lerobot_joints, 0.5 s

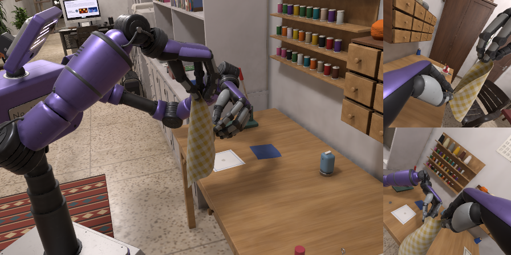R joints 104 4 -55 69 80 -75 2, 850 164 470, 11 21 -97, 47 85 24, 0, tips 22 72 218, 37 93 221, 7 95 221, -22 88 213, -49 91 191. L joints 57 33 -11 89 87 -81 32, 856 277 285, -20 -82 -54, -97 25 -1, 0, tips 26 -72 217, 37 -92 220, 7 -88 220, -22 -89 213, -48 -91 191. Torso joints 315. Camera 1422 -812 860, -48 77 -42, 86 50 -9
{"right_j1.pos": 103.8, "right_j2.pos": 4.4, "right_j3.pos": -54.6, "right_j4.pos": 68.7, "right_j5.pos": 79.6, "right_j6.pos": -74.6, "right_j7.pos": 2.3, "right_grip.pos": 0, "right_thumb_x.pos": 22.4, "right_thumb_y.pos": 72.2, "right_thumb_z.pos": 218.4, "right_index_x.pos": 37.5, "right_index_y.pos": 92.7, "right_index_z.pos": 221.1, "right_middle_x.pos": 7.1, "right_middle_y.pos": 94.8, "right_middle_z.pos": 220.5, "right_ring_x.pos": -21.7, "right_ring_y.pos": 87.9, "right_ring_z.pos": 213.1, "right_little_x.pos": -48.5, "right_little_y.pos": 91.5, "right_little_z.pos": 191.2, "left_j1.pos": 56.9, "left_j2.pos": 32.9, "left_j3.pos": -10.9, "left_j4.pos": 88.8, "left_j5.pos": 86.6, "left_j6.pos": -81.2, "left_j7.pos": 31.9, "left_grip.pos": 0, "left_thumb_x.pos": 26.0, "left_thumb_y.pos": -72.4, "left_thumb_z.pos": 217.3, "left_index_x.pos": 36.9, "left_index_y.pos": -91.7, "left_index_z.pos": 220.3, "left_middle_x.pos": 7.0, "left_middle_y.pos": -88.2, "left_middle_z.pos": 219.7, "left_ring_x.pos": -22.3, "left_ring_y.pos": -88.6, "left_ring_z.pos": 213.1, "left_little_x.pos": -48.2, "left_little_y.pos": -91.2, "left_little_z.pos": 191.4, "t1.pos": 315.2}

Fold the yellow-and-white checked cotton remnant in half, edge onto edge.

{"right_j1.pos": 105.9, "right_j2.pos": 6.7, "right_j3.pos": -61.4, "right_j4.pos": 77.4, "right_j5.pos": 67.2, "right_j6.pos": -76.6, "right_j7.pos": 28.1, "right_grip.pos": 0, "right_thumb_x.pos": 29.0, "right_thumb_y.pos": 103.3, "right_thumb_z.pos": 206.8, "right_index_x.pos": 35.2, "right_index_y.pos": 72.8, "right_index_z.pos": 213.7, "right_middle_x.pos": 7.8, "right_middle_y.pos": 84.9, "right_middle_z.pos": 215.6, "right_ring_x.pos": -21.7, "right_ring_y.pos": 88.7, "right_ring_z.pos": 213.1, "right_little_x.pos": -48.1, "right_little_y.pos": 91.9, "right_little_z.pos": 191.2, "left_j1.pos": 66.1, "left_j2.pos": 33.2, "left_j3.pos": -15.5, "left_j4.pos": 81.5, "left_j5.pos": 83.9, "left_j6.pos": -85.8, "left_j7.pos": 23.6, "left_grip.pos": 0, "left_thumb_x.pos": 29.4, "left_thumb_y.pos": -98.6, "left_thumb_z.pos": 207.4, "left_index_x.pos": 34.9, "left_index_y.pos": -73.9, "left_index_z.pos": 213.7, "left_middle_x.pos": 7.9, "left_middle_y.pos": -80.7, "left_middle_z.pos": 216.0, "left_ring_x.pos": -22.4, "left_ring_y.pos": -88.5, "left_ring_z.pos": 213.2, "left_little_x.pos": -48.2, "left_little_y.pos": -91.2, "left_little_z.pos": 191.4, "t1.pos": 313.1}
